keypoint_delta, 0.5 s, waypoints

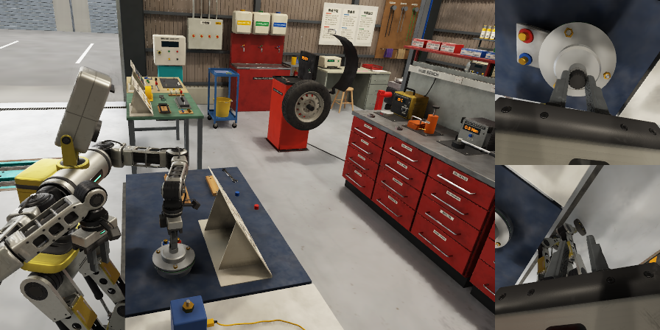R -358 654 758, 0 100 0, -39 0 -92, 29. L -212 774 1021, 0 100 0, 32 0 -95, 26. Base. Camera 886, 3 41 91, 100 -6 0

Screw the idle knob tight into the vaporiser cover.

R500500500 L500500500459500514541500486 B500500500
